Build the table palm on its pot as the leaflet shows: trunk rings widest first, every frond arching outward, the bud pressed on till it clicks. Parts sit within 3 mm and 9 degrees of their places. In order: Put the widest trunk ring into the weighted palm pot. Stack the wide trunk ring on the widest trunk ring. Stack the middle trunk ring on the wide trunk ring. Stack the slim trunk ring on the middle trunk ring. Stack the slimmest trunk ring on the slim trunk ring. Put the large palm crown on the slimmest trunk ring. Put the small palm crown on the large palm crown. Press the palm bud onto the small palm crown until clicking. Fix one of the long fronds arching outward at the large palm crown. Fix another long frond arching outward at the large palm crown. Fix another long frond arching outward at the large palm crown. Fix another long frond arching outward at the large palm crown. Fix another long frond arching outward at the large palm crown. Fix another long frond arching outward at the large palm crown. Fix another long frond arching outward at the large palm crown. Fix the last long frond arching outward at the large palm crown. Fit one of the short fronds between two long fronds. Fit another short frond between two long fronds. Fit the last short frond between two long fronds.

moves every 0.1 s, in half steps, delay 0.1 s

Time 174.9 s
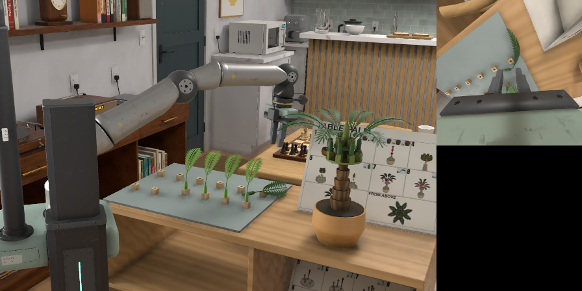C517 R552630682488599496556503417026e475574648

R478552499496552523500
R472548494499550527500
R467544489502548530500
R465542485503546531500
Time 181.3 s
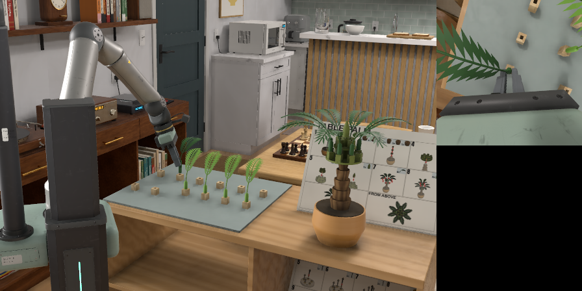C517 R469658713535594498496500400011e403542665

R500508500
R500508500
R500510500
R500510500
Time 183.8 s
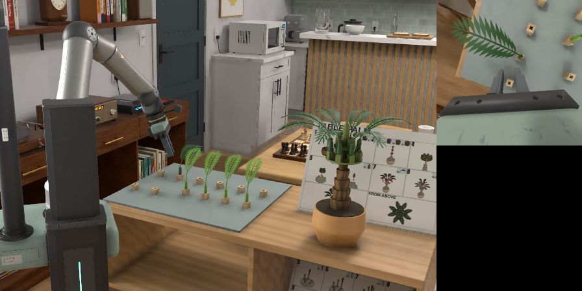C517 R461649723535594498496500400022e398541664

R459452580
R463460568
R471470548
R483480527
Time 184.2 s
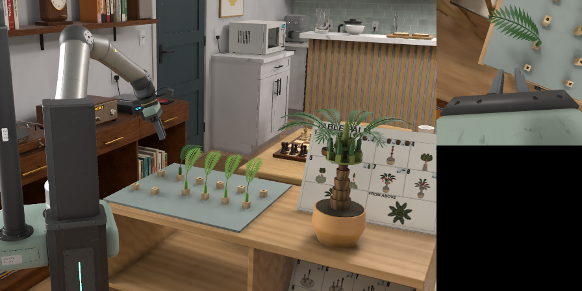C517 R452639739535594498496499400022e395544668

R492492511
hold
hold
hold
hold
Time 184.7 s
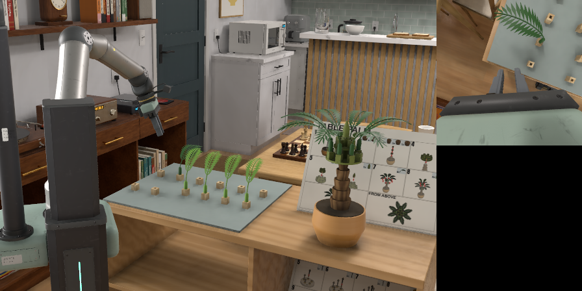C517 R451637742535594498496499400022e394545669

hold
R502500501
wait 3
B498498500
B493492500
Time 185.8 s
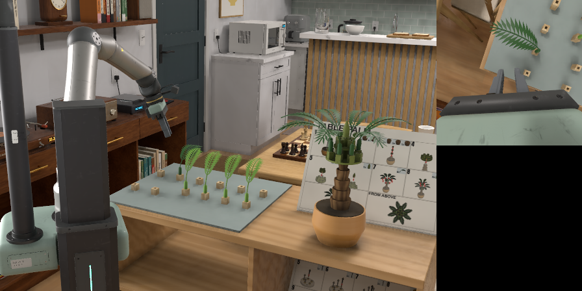C517 R460637737535594498496499400022e402545665

B459460500
B456456500
B455455500
B455455500
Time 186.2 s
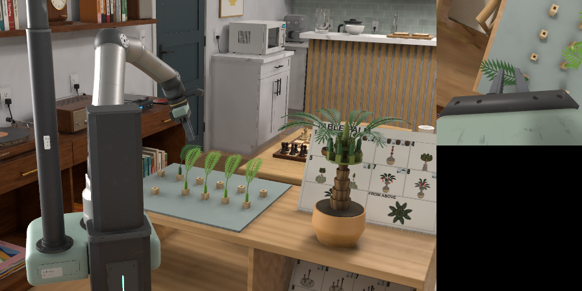C517 R484637724535594498496499400022e424545653

B457457500
B461461500
B465466500
B471471500
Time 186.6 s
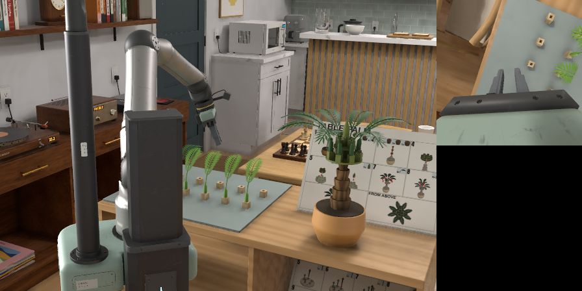C517 R507637712535594498496500400022e448545640

B479478500
B486486500
hold
hold
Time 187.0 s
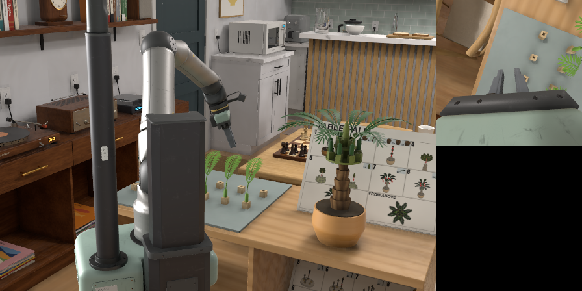C517 R518637706535594498496500400022e461545634

hold
hold
hold
hold
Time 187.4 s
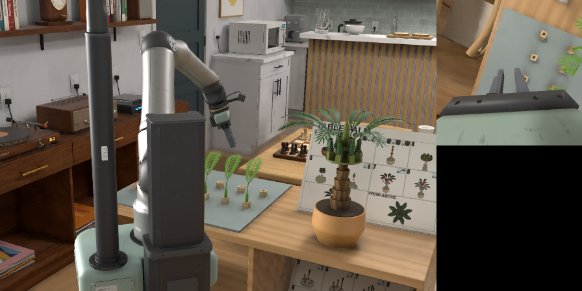C517 R517637707535594498496499400022e460545634

R475500509501490503504
R449502518501478507500
R428506520498464512500
R417512518498452517500
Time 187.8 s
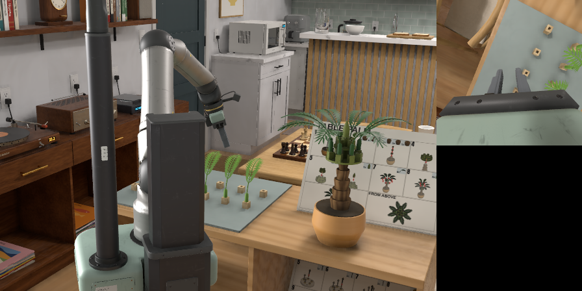C517 R510637709531595502508500400026e460544632

R416512511497446519500
R420514504495446518500
R425516504491446516500
R426518503490446515500
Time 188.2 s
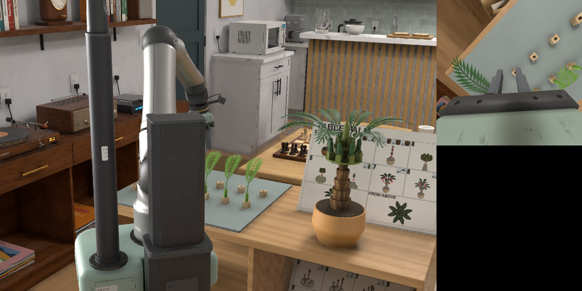C517 R492640711516598508547500412026e462541629

R426524503490446515500
R427530504488448514500
R438544509487452511500
R452556513490458510500
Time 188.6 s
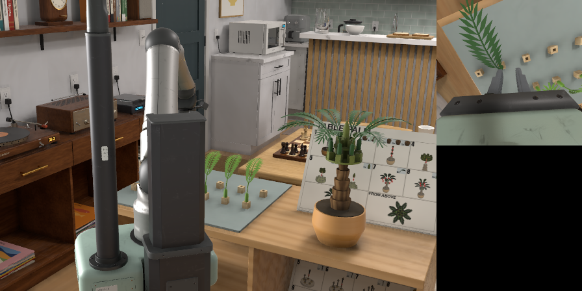C517 R476646712504600503578499438026e464543631

R474554511493472508500
R490542506496486503500
R499524502
hold
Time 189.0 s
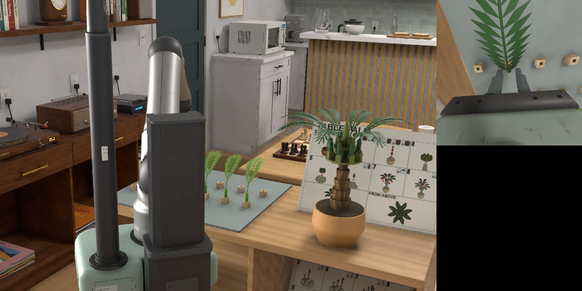C517 R471657714500600498588500453026e465549638

hold
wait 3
R497500501
hold
hold
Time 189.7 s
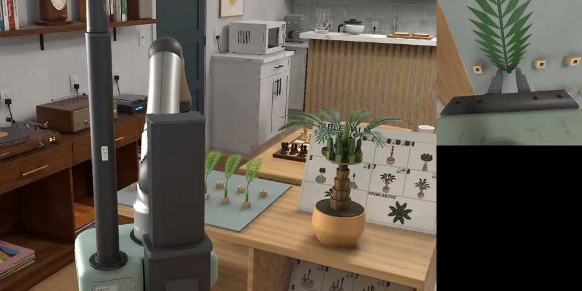C517 R471657714500600499588500453026e465550639

hold
R500516500
R500532500499500502500
R502534501
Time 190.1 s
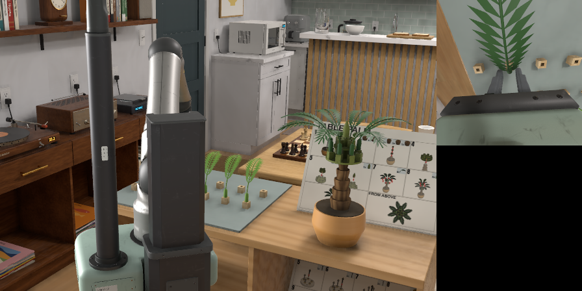C517 R470659714500600499588500453026e465550639

R502528501
R500518500
R500508500500498500474
hold
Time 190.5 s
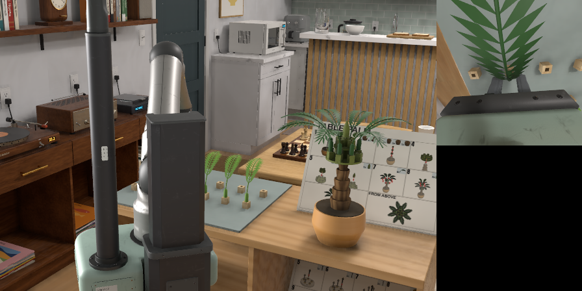C517 R471665714499600498588500453026e465553642

R500500500500500500500
hold
R500496500
R500478500
R500456500
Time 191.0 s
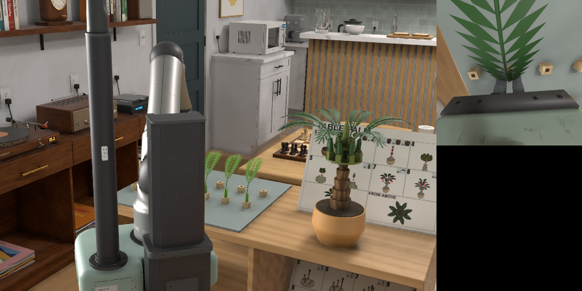C517 R471665714499600498589500454011e465553642

R498436499500502500500
R499424497500504500500
R512414486500514500500
R528410474500526500500
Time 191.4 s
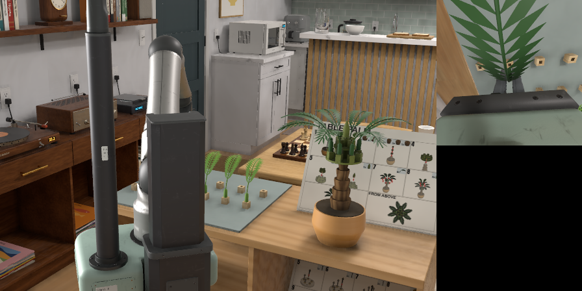C517 R470652714499600499588501452011e465548637

R542414464500536500500
R555422457498540499500
R563430452498544499500
R564434450500548500500
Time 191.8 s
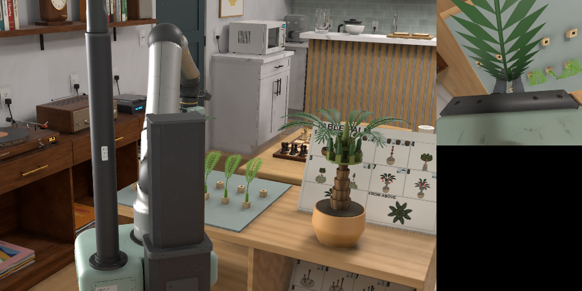C517 R479633707499600499573500432011e467538625

R565438447500552500500
R568440446500554500500
R571444445498556499500
R573446446498556499500
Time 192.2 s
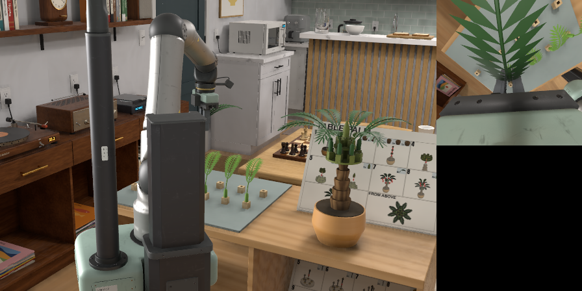C517 R494619695498600500541501409011e469531613

R572450444498554499500
R573452442500554500500
R574452440500554500500
R574454440498550499500
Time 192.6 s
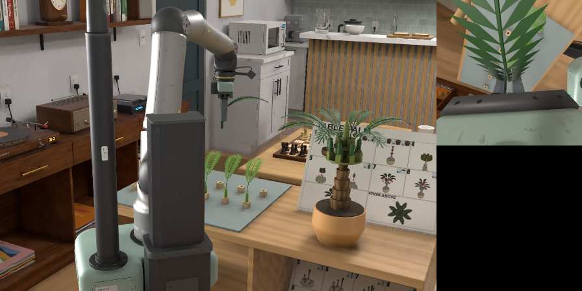C517 R510607682499600500499500400011e472527603

R574456440498546499500
R575456438499544497500
R575458438499540497500
R575460438500534500500
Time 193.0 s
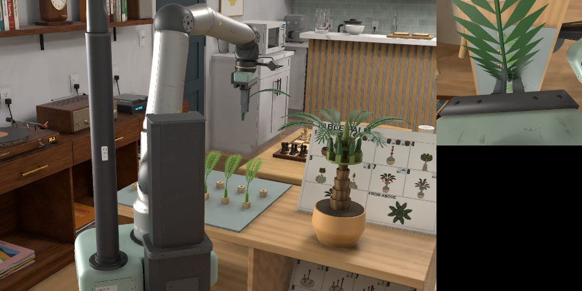C517 R526597669499600501463500407011e474525596

R576462437500522500500
R574462436500510500500
R574464436498504499500
R575466434
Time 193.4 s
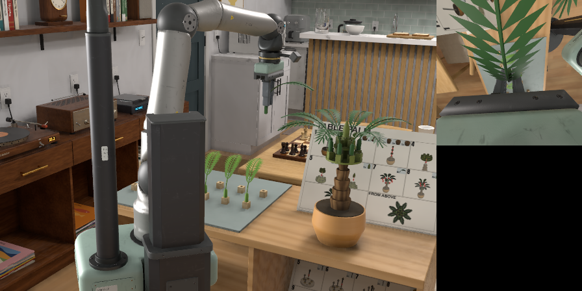C517 R543588654500600501447501415011e477525592

R574468431
R574470431500500500500
R574474431
R574476431
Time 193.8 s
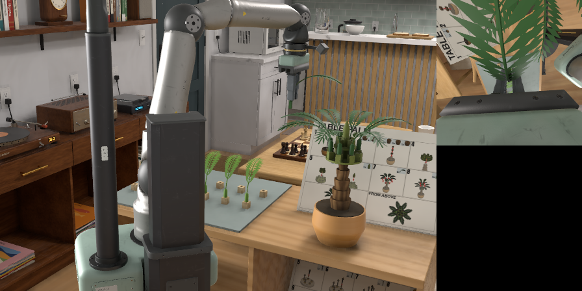C517 R560581639500600500447500415011e482526593

R573478428
R574482427
R574488424
R572496423
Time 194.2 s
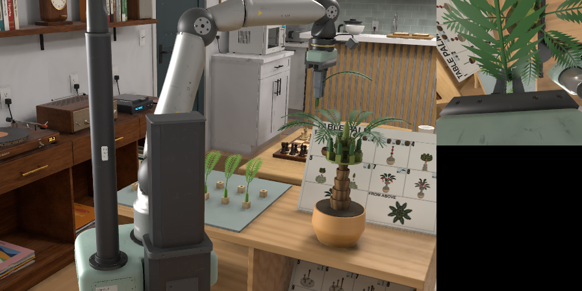C517 R576576623499600501447500415011e490528597

R568506421
R566518422
R556540426
R544560435
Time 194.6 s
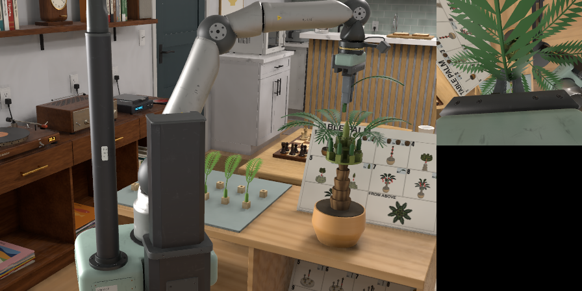C517 R591577606499600501447500415011e503533598

R529574452
R514580471
R503566486
R498546495
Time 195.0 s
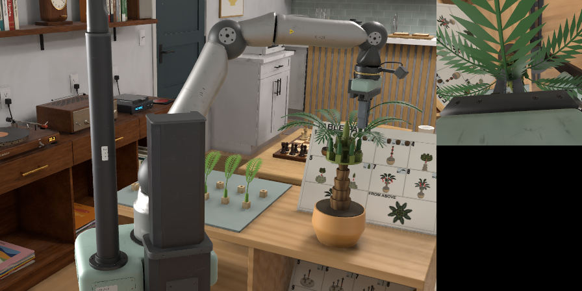C517 R598593595499600501446500416011e508535597

R498524499
hold
hold
hold
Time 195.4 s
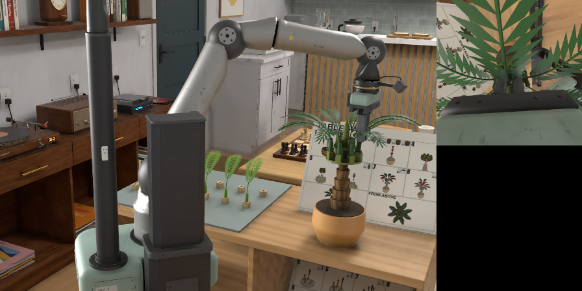C517 R598599594500600500447500415011e508535597

R501504498
R501508498
R501510498
R500510500
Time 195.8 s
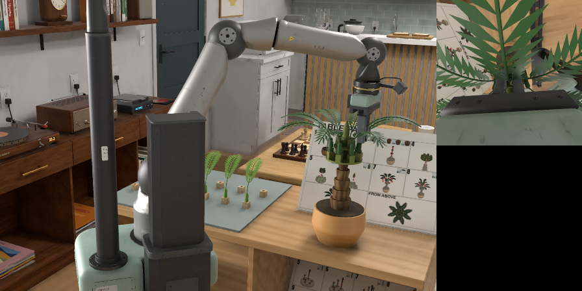C517 R598600594500600500447500416011e508535598

R500512500
R500512500
R500510500
R500510500
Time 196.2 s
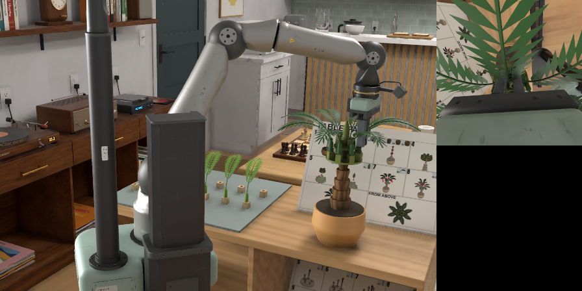C517 R598603594500600500446500416011e508535598

R500510500
R500510500
R500510500
R500510500
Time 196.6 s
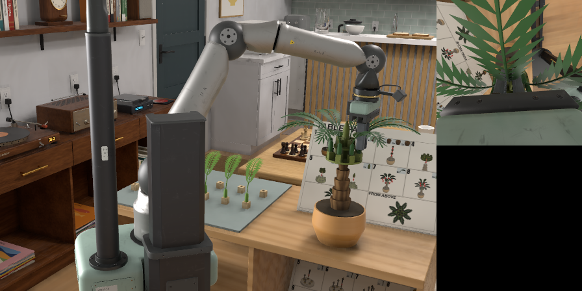C517 R598605594499600500446500416011e508535598

hold
hold
hold
R500500500500500500515
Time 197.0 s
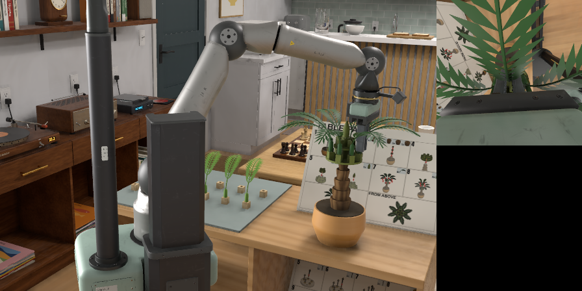C517 R598606594500600500447500415011e509535598

R500500500500500500506
hold
hold
R500496500
R500476500
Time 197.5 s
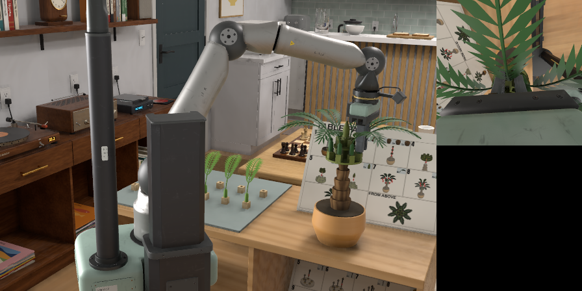C517 R598606594500600500447500415017e509535598

R499454502
R496438507
R494428519500494500500
R492424544498482499500
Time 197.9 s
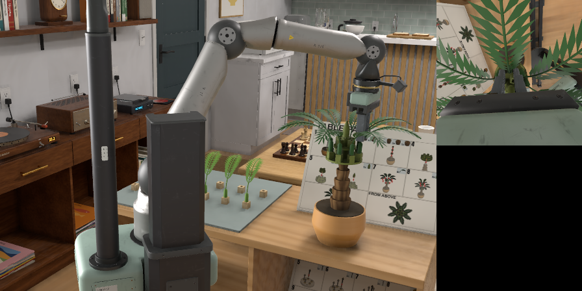C517 R598597594500600500447500415017e507535597

R493424567499470497500
R492434585499458497500
R489448592499452497500
R484464601498448495500
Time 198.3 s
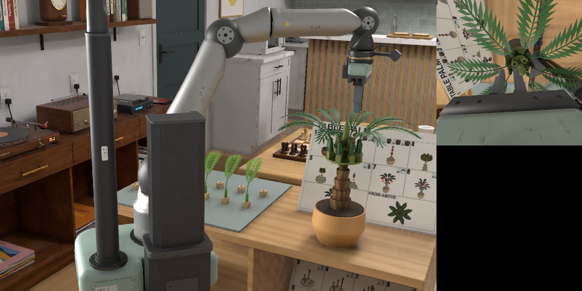C517 R596580608501600500466500406017e506534599

R477478601498444495509
R468490601500442496500
R462504595502440496500
R452518588503440495500
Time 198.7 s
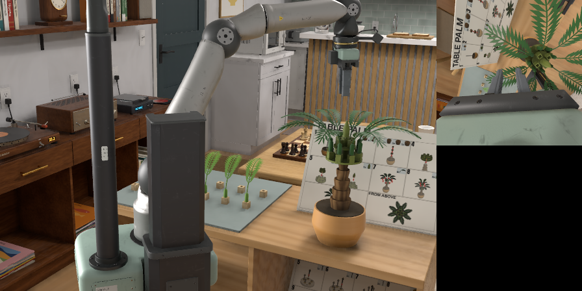C517 R591575630505600500508500400026e504535603

R443532578503442495500
R434546566503442495500
R430558553503442495500
R425564541504444497500
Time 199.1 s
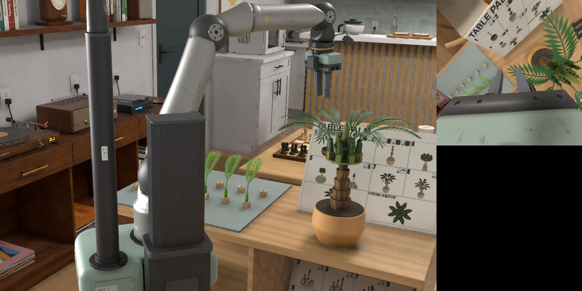C517 R579582648508600505552500414026e494531602

R424570531504448497500
R423576520504456497500
R424578509503462499500
R427580504501474498500
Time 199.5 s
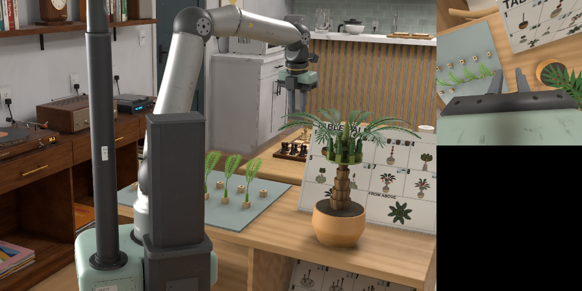C517 R562597655508599511581500441026e485527596

R430582498501486498500
R430584494502494501500
R433586489
R437588486
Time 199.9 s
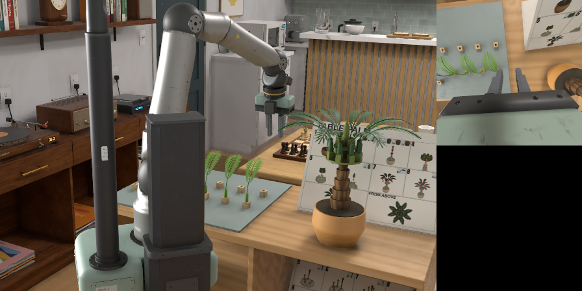C517 R546616655507599513588500453026e480525591

R440590485
R446592486
R453594490
R464594494
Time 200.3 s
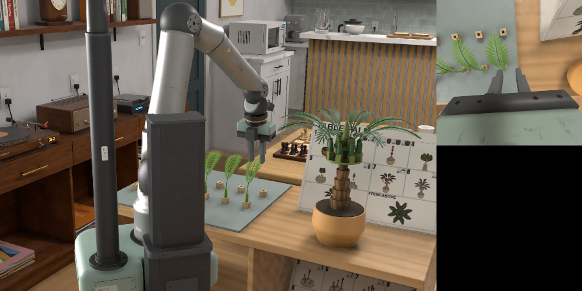C517 R533636652506599513588500453026e479525591

R478584499
R490564501
R498544504
R501520503
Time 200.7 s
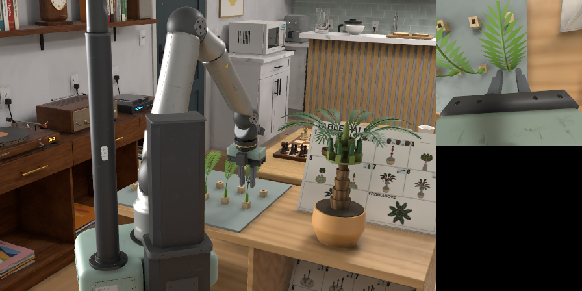C517 R527654651506599512588500453026e483528601

hold
R500500500
hold
R502502501
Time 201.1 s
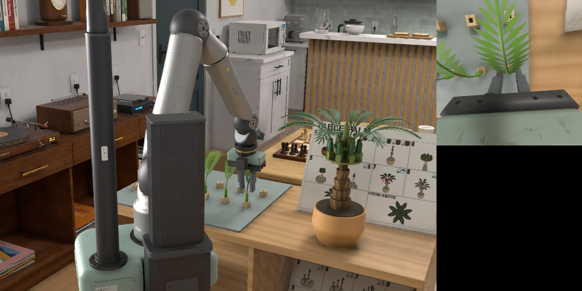C517 R527657652506599513588500453026e484529603

R500512500498498499500
R500522500
R499524502
R500520500
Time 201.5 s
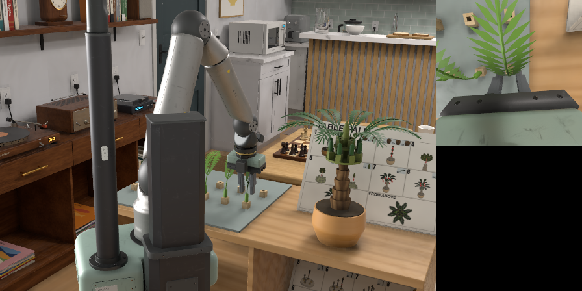C517 R527660652507599512589500454026e485530606

hold
R500504500
R500500500500500500474
hold
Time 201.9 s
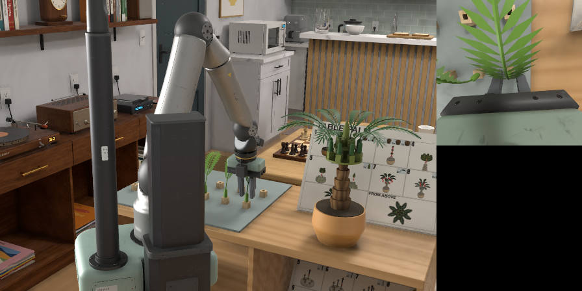C517 R527663652507599512589500454026e486531607

R500500500
hold
hold
R500488500
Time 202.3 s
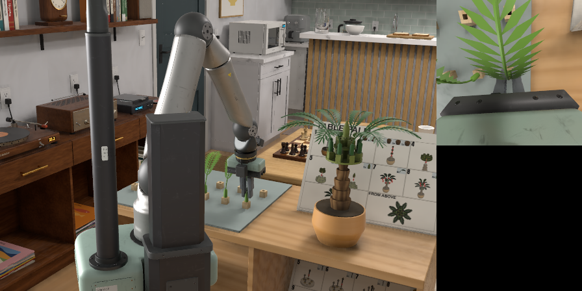C517 R527663652507599512589500454011e486531608

R500470500
R501452503500502500500
R502440508500504500500
R511426517500512500500
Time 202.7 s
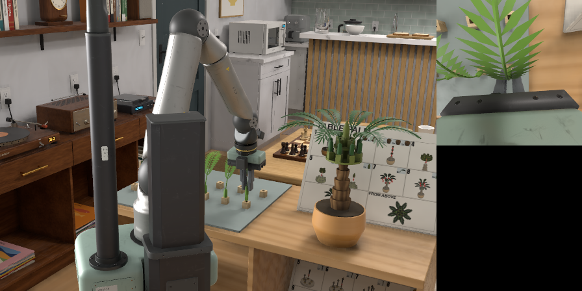C517 R528655652507599512588500453011e483529603

R520410522500522500500
R531402522500528500500
R541400518500532500500
R548404513500536500500
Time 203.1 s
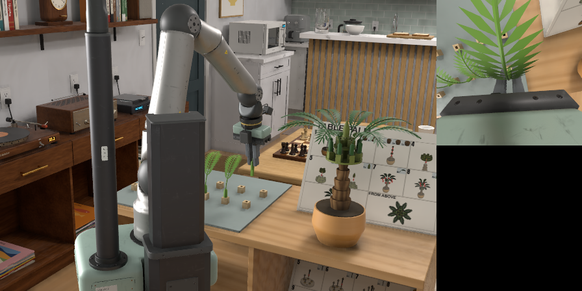C517 R533635657509599511578500438011e478526595

R550410505500538500500
R553416499500538500500
R552420497500538500500
R552426492500536500500
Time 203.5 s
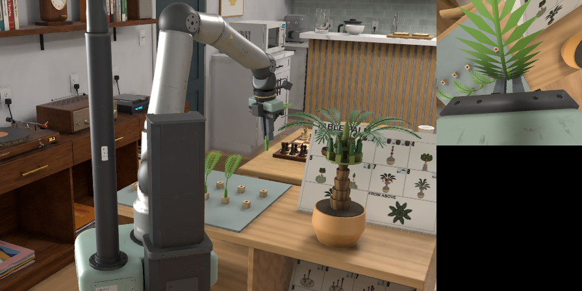C517 R544615657511599508557500418011e478525592

R552428488501538498500
R550432484501538498500
R550434479500538500500
R549438477500538500500
